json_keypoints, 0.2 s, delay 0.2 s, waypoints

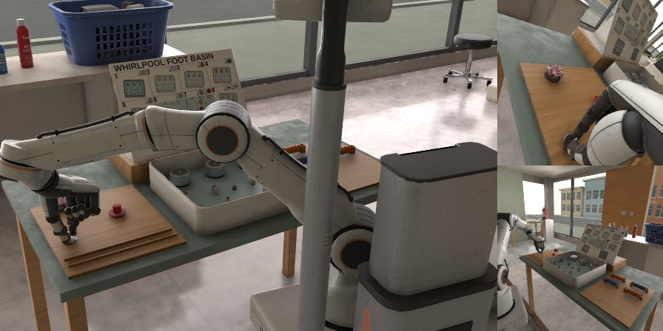R 453 547 29, 3 -2 -100, 77 -64 4, 0, tips 22 50 177, 23 80 178, 9 62 106, -14 57 94, -30 56 85. Base. Camera -795 582 754, 84 -34 -42, -36 -93 2
{"arm": {"points": [449.3, 550.0, 148.7, 445.0, 553.7, 28.5, 460.3, 540.9, 29.2], "thumb": [21.6, 50.4, 176.5], "index": [23.0, 80.1, 178.5], "middle": [9.0, 61.8, 105.6], "ring": [-13.9, 57.0, 94.0], "little": [-30.5, 55.6, 84.7]}, "base": [0.0, 0.0, 0.000]}

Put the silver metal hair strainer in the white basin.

{"arm": {"points": [450.0, 550.4, 153.5, 445.1, 553.7, 33.2, 460.5, 540.9, 33.9], "thumb": [22.0, 56.2, 174.9], "index": [23.8, 72.8, 176.1], "middle": [8.3, 62.2, 105.0], "ring": [-13.9, 57.1, 92.5], "little": [-30.3, 55.4, 84.2]}}
